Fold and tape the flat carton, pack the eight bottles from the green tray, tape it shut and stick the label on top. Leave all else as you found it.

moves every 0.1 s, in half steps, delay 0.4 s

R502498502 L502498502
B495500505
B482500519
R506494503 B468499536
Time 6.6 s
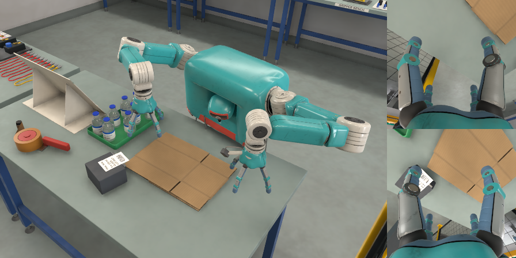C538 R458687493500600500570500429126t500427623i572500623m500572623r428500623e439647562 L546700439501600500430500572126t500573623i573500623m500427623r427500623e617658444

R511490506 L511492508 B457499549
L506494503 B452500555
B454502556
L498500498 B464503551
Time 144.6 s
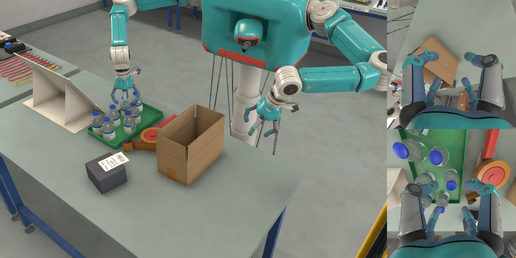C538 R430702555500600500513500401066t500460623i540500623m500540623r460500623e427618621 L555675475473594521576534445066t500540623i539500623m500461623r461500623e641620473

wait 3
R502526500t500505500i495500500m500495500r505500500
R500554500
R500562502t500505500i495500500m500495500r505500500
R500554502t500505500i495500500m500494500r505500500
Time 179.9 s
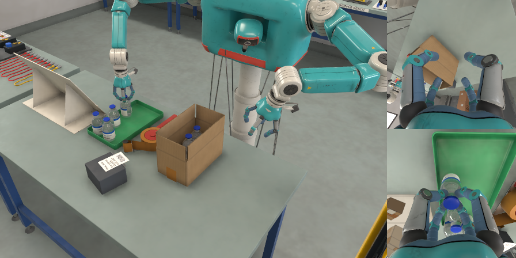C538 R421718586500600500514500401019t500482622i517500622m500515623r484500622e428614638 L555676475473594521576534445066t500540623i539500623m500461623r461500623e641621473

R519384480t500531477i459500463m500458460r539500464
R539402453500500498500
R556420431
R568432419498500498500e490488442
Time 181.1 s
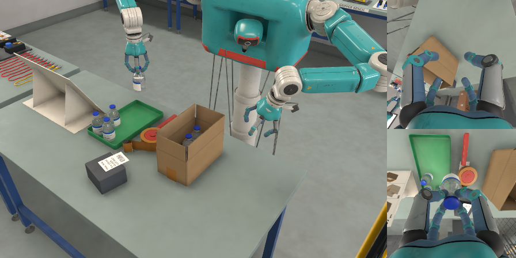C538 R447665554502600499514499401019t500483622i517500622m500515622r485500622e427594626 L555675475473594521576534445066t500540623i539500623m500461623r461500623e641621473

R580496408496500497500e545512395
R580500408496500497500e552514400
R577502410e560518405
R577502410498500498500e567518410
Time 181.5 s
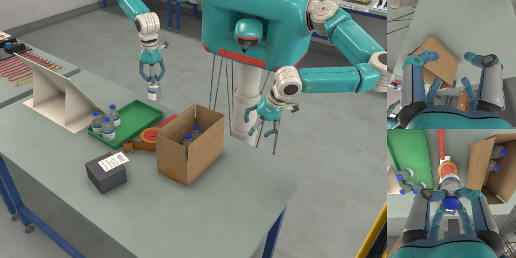C538 R465663533504600498514497401019t500483622i517500622m500515622r485500622e431596602 L555676475473594521576534445066t500540623i539500623m500461623r461500623e641621473

R575502412496500497500e572512419
R572502417
R555502437
R531498466498500500500
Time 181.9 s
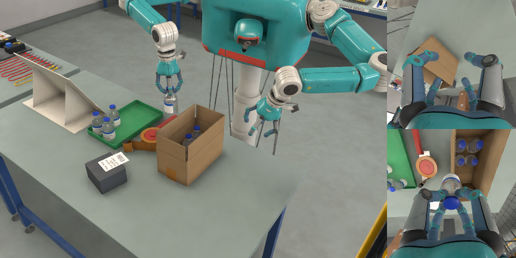C538 R481664512505600497514496401019t500483622i517500622m500515622r485500622e442599579 L555676475473594521576534445066t500540623i539500623m500461623r461500623e641621473

R512496490
Rr539500466
R502496502
hold
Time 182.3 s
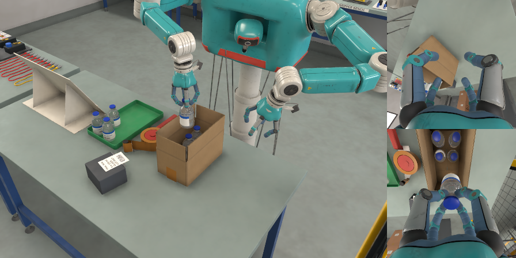C538 R494665497506600496514495401019t500483622i517500622m500515622r485500622e458602563 L555676475473594521576534445066t500540623i539500623m500461623r461500623e641621473

hold
R500532498
R501568496
R503588496
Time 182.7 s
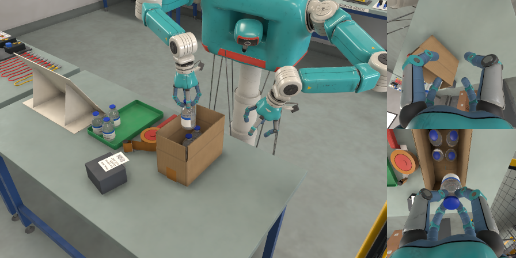C538 R495665495506600495513495401019t500483622i517500622m500515622r485500622e460602562 L555676475473594521576534445066t500540623i539500623m500461623r461500623e641621473

R505590497e517550494
R506592499e521552493
R504588501e523554493
R504586503e522554499
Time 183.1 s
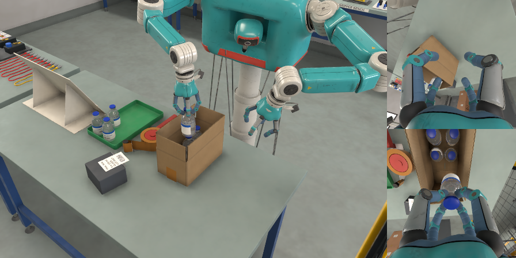C538 R495673495506600495513495401019t500483622i517500622m500515622r485500622e461607561 L555676475473594521576534445066t500540623i539500623m500461623r461500623e641621473

R504578503e524550499
R511572508e524546499
R517560510e522538501
R519552511e522534501
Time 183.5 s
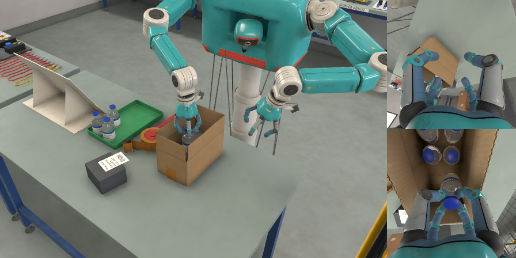C538 R496694494506600496513495401019t500483622i517500622m500515622r485500622e466619560 L555676475473594521576534445066t500540623i539500623m500461623r461500623e641621473

R515544508e520530501
R507534505e516524500
R503522505
R502508502
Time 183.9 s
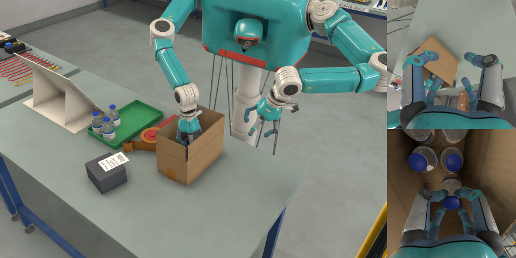C538 R499712495506600495513495401019t500483622i517500622m500515622r485500622e471629560 L555675475473594521576534445066t500540623i539500623m500461623r461500623e641621473

hold
hold
Rm499458459r538500467
R500502502t500525484i466500475m499465472r531500477
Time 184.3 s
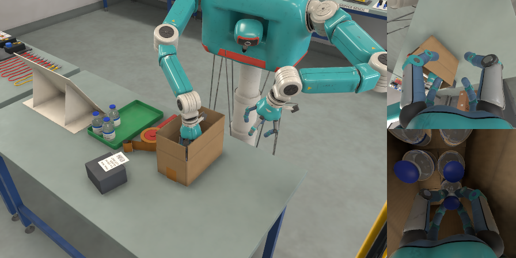C538 R500719495506600495514494401019t500483622i517500622m500515622r485500622e475634560 L555675475473594521576534445066t500540623i539500623m500461623r461500623e641621473

Rt500509496i486500494m500486493r512500494
R500500502t500499500i501500500m500501500r499500500
Rt500498500i502500500m500502500r498500500
R498498502t500497500i502500500m500502500r497500500
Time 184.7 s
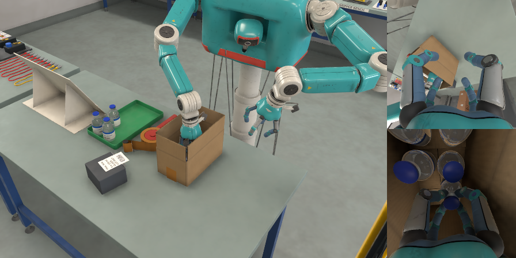C538 R500719495506600495514494401019t500483622i517500622m500515622r485500622e475634560 L555676475473594521576534445066t500540623i539500623m500461623r461500623e641621473

Rt500497500i503500500m500503500r497500500
R497490504t500487500i512500500m500516500r487500501
R497470504t500481500i522500499m500522500r480500501
R498444502t500485501i517500500m500518500
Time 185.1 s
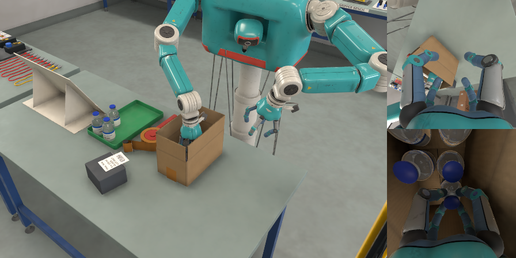C538 R500719495506600495514494401023t500480623i520500623m500517623r483500622e475634560 L555676475473594521576534445066t500540623i539500623m500461623r461500623e641621473

R494412499i509500500r489500500
R492388499t500498500e459430502
R488374498e464422501
R484376502r499500500e465426507
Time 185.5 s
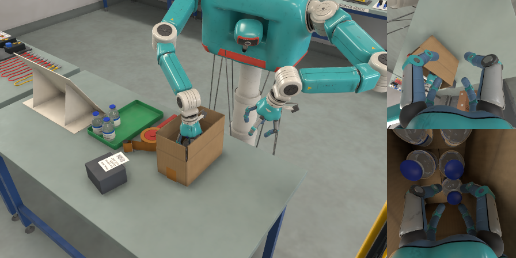C538 R500715496506600495513494401055t500465623i534500623m500533623r468500623e473633560 L555676475473594521576534445066t500540623i539500623m500461623r461500623e641621473

R464402515r499500500e455442522
R441436532502500500500e445460535
R414468549e432474553
R398490562502500502500
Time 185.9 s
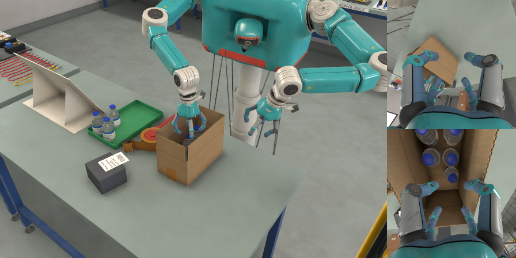C538 R498694495506600495513494401065t500461623i539500623m500539623r461500623e465619560 L555675475473594521576534445066t500540623i539500623m500461623r461500623e641621473

R390502567504500503500
R390506567
R390508563502500502500e448496569
R390510561501500504500e456494569
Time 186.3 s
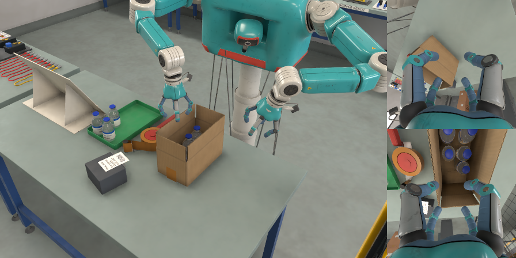C538 R485679501506600495513495401066t500460623i539500623m500540623r461500623e453609568 L555676475473594521576534445066t500540623i539500623m500461623r461500623e641621473

R389514559e463498565
R387516557504500503500 Le500496500
R389522557
R391528555502500502500
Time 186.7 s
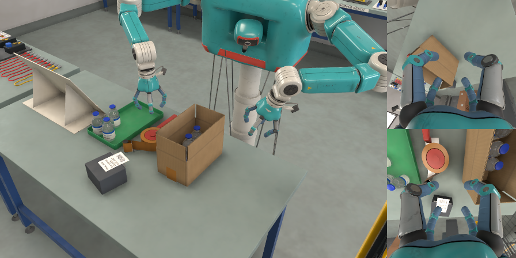C538 R461681515504600497513496401066t500460623i539500623m500540623r461500623e439608584 L555676475473594521576534445066t500540623i539500623m500461623r461500623e641621473

R399544554502500502500
R409548546501500504500
R419556541
R428556536
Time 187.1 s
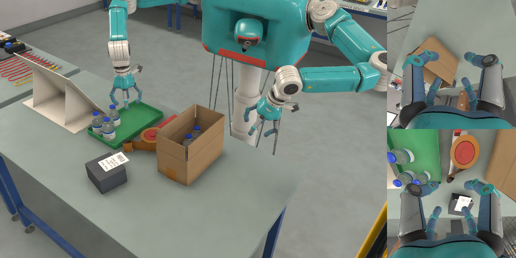C538 R433686530502600499514498401066t500460623i539500623m500540623r461500623e432607597 L555675475473594521576534445066t500540623i539500623m500461623r461500623e641620473

R454538526
R480516513
R495500503500500502500
hold
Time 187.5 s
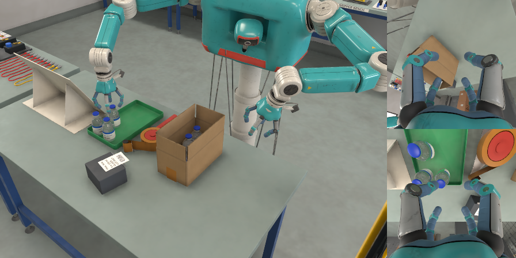C538 R413698539501600500514500401066t500460623i539500623m500540623r461500623e430614604 L555676475473594521576534445066t500540623i539500623m500461623r461500623e641621473

hold
hold
hold
R500526502t500504500i496500500m500496500r504500500
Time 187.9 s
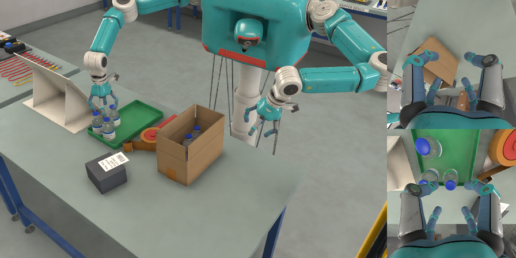C538 R409702542500600500514500401066t500460623i539500623m500540623r461500623e431618604 L555676475473594521576534445066t500540623i539500623m500461623r461500623e641621473

R497554504t500505500i495500500m500495500r505500500
R497562506t500505500i495500500m500495500r505500500
R498554502t500505500i495500500m500495500r505500500
R502540502t500505500i495500500m500495500r505500500
R502528502t500505500i495500500m500495500r505500500
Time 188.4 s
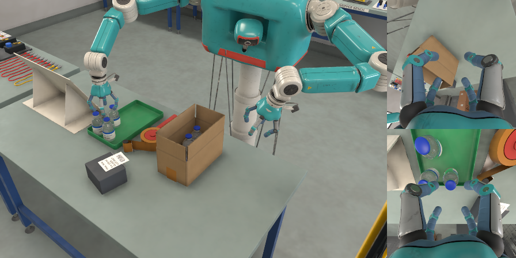C538 R409704542500600500514500401064t500461623i539500623m500539623r461500623e431620604 L555675475473594521576534445066t500540623i539500623m500461623r461500623e641621473

R500516502t500505500i495500500m500495500r505500500
R502510502t500505500i495500500m500495500r505500500
Rt500505500i495500500m500495500r505500500
R502498500t500505500i495500500m500495500r505500500
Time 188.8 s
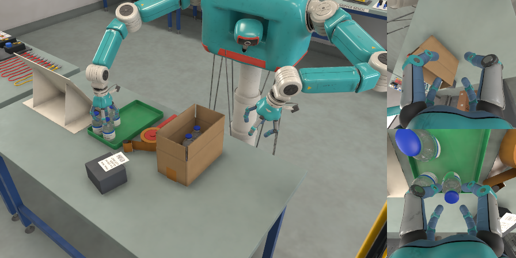C538 R408716542500600500514500401051t500468623i533500623m500533623r467500623e434628601 L555676475473594521576534445066t500540623i539500623m500461623r461500623e641621473

Rt500505500i495500500m500495500r505500500
Rt500505500i495500500m500495500r505500500
Rt500505500i495500500m500495500r505500500
Rt500505500i495500500m500495500r505500500
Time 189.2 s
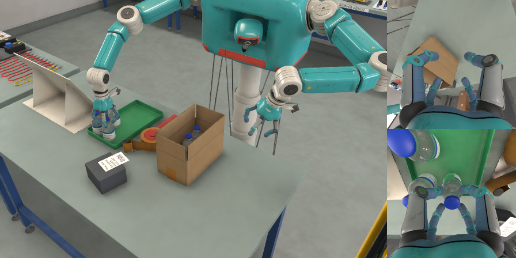C538 R408719542500600500514500401040t500474623i527500623m500527623r473500623e435630600 L555676475473594521576534445066t500540623i539500623m500461623r461500623e641621473

Rt500499500i494500500m500495500r506500500
R500498500t500499500i499500500m500495500r506500500
Rm500499500r503500500
R502498502t500515494i480500490m500482490r518500490
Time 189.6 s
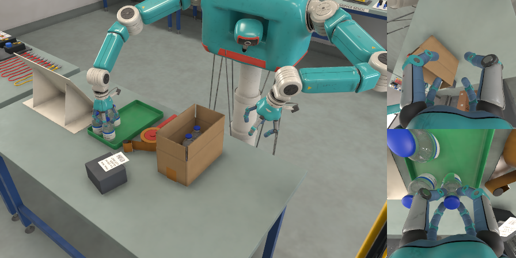C538 R408719542500600500514500401029t500479623i522500623m500522623r478500623e435630600 L555676475473594521576534445066t500540623i539500623m500461623r461500623e641621473

Rt500524486i467500478m500469478r531500478
Rt500525485i465500475m500467476r533500475
Rm500468477
Ri467500476
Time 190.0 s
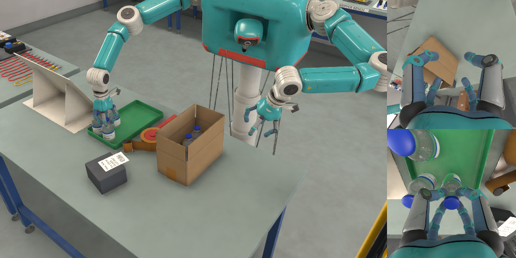C538 R408719542500600500514500401025t500480623i520500624m500518624r482500624e435630600 L555676475473594521576534445066t500540623i539500623m500461623r461500623e641621473

hold
hold
hold
R500462502e487470508
R500426502
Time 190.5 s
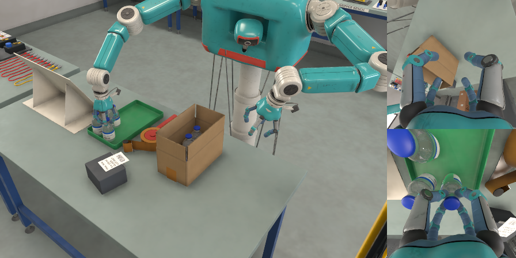C538 R408719542500600500514500401020t500483623i517500623m500516622r484500623e435630600 L555676475473594521576534445066t500540623i539500623m500461623r461500623e641621473

R500392502t500525484i465500474m500467475r533500474
R504374501t500526482i463500471m500465473r535500472
R504366499t500529479i461500466m500463468r537500467
R515372494t500531476i458500461m500460463r540500462e489430521
R541388480r540500463e498436502 Le500498500
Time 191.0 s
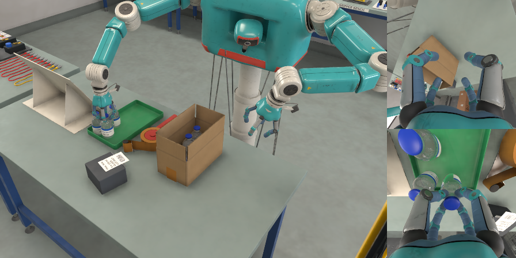C538 R408712542500600500514500401020t500483623i517500623m500516622r484500623e433624602 L555676475473594521576534445066t500540623i539500623m500461623r461500623e641621473

R570402465502500500500e504446486
R589420456502500502500e508462473
R598436451502500502500e513468463
R607454446502500502500e520476446
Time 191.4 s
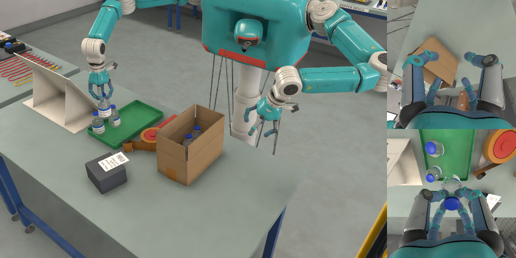C538 R409685542500600500514500401019t500483622i517500623m500516622r485500622e429609608 L555675475473594521576534445066t500540623i539500623m500461623r461500623e641621473

R613468443e525488435
R616476440502500502500e532492428
R615482442502500502500e539494425
R615490443502500502500e548496420
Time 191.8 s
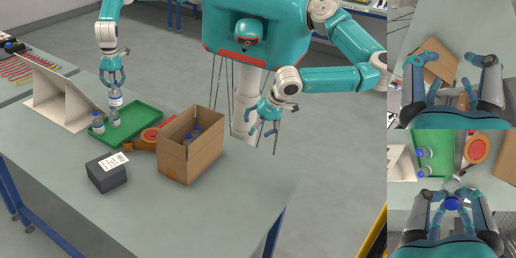C538 R427668532498600501514501401019t500484622i517500623m500516622r485500622e430599603 L555675475473594521576534445066t500540623i539500623m500461623r461500623e641620473

R613496443502500502500
R615500443
R613502445502500502500
R606504448
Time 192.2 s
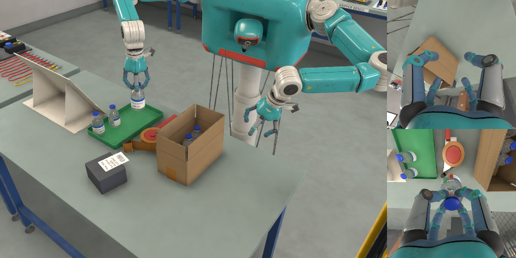C538 R452663519496600503514503401019t500484622i517500623m500516622r485500622e437597588 L555676475473594521576534445066t500540623i539500623m500461623r461500623e641620473

R593504455i458501462r539501464e571508439
R560502472500500502500i458501462r539501464e550502463
R528498490i458501462m499460464r539501464e525500481
R508496499i459501462m499460464r539501464
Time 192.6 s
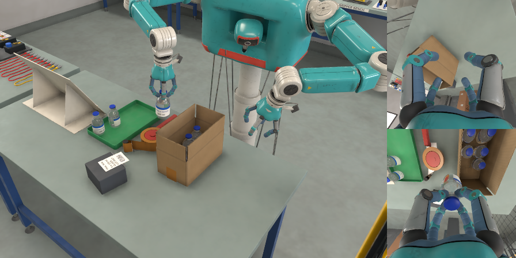C538 R476664507495600504513505401019t500484622i517500623m500516622r485500622e451598570 L555676475473594521576534445066t500540623i539500623m500461623r461500623e641620473

R502496502i459501462m499460464r539501464
Ri458501462m499460464r539501464
Ri458501461m499460464r539501464
R502500500i458501461m499460464r539501464
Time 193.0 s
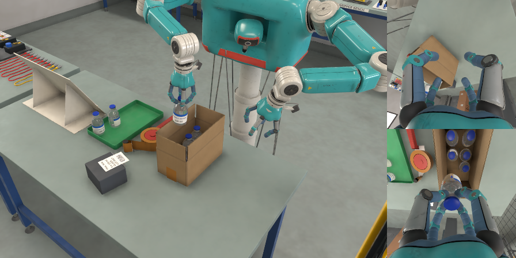C538 R490665499493600505513506401019t500484622i517500623m500516622r485500622e462599561 L555676475473594521576534445066t500540623i539500623m500461623r461500623e641620473

R500530500i459501461m499460464r539502464
R500564500i459501461m499460464r539502464
R495584503i458502461m499460464r539502464
R491590509i459502461m499460464r539502464
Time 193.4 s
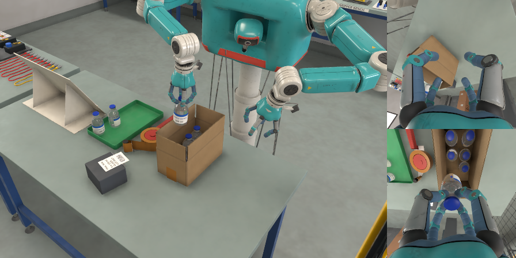C538 R490665499494600505513505401019t500484622i517500623m500516622r485500622e462599561 L555676475473594521576534445066t500540623i539500623m500461623r461500623e641620473

R490592511i459502461m499460464r539502464e504552503
R493588509i459502461m499460464r539502464e510550499
R499586506i459502461m499460464r539502464e516552498
R503582505i459502461m499460464r539502464e523552495
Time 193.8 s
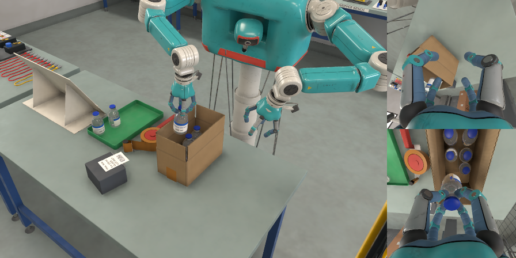C538 R490677499494600505513505401019t500484622i517500623m500516622r485500622e463607560 L555676475473594521576534445066t500540623i539500623m500461623r461500623e641620473

R507570509i459502461m499460464r539502464
R510560516i459502461m499460464r539502464
R512552516i459502461m499460464r539502464
R509544511i459502461m499460464r539502464
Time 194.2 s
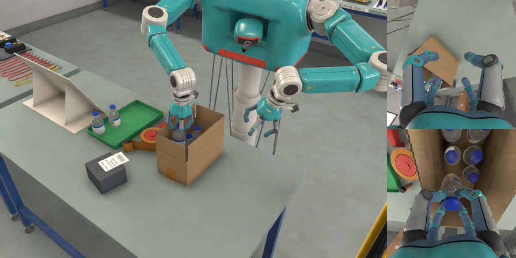C538 R488698500494600505513506401019t500484622i517500623m500516622r485500622e465619560 L555676475473594521576534445066t500540623i539500623m500461623r461500623e641620473

R507534507i459502461m499460464r539502464
R501524504i459502461m499460464r539502464
R502510502i459502461m499460464r539502464
Ri459502461m499460463r539502464
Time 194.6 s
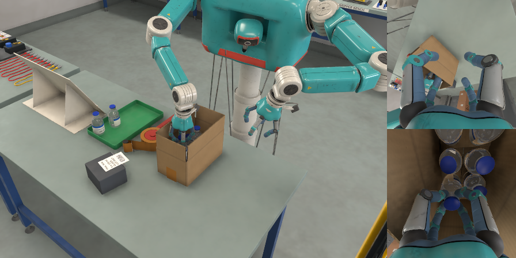C538 R490713503494600505513505401019t500484622i517500623m500516622r485500622e468628561 L555675475473594521576534445066t500540623i539500623m500461623r461500623e641620473

Ri459502461m499460463r539502464
Ri459502461m499460463r539502464
Rt500524483i465502473m499467475r533502475
Rt500509496i486501494m500487494r513501494
